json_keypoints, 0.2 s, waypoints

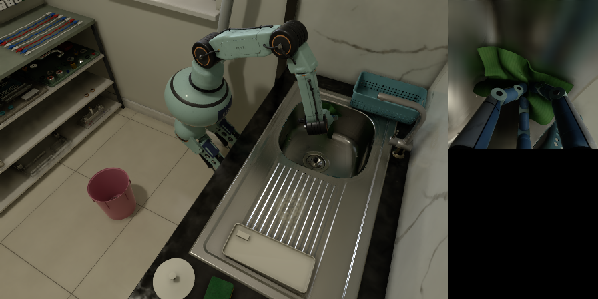R 482 129 761, 1 85 -53, 18 52 84, 6, tips 0 0 146, 8 13 147, -14 10 142. Base. Camera 543 -958 1714, -31 56 -77, 88 47 -1
{"arm": {"points": [480.9, 27.4, 824.4, 480.1, 122.4, 749.9, 484.6, 135.9, 771.5], "thumb": [0.0, -0.2, 145.8], "index": [8.3, 13.3, 147.4], "middle": [-13.9, 9.6, 141.5]}, "base": [0.0, 0.0, 0.000]}

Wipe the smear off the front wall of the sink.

{"arm": {"points": [467.9, 29.5, 836.5, 465.4, 122.2, 758.5, 471.3, 140.1, 787.0], "thumb": [0.0, 22.5, 129.8], "index": [-19.0, -11.3, 123.3], "middle": [0.2, 0.1, 132.5]}, "base": [-0.1, -0.1, 0.000]}
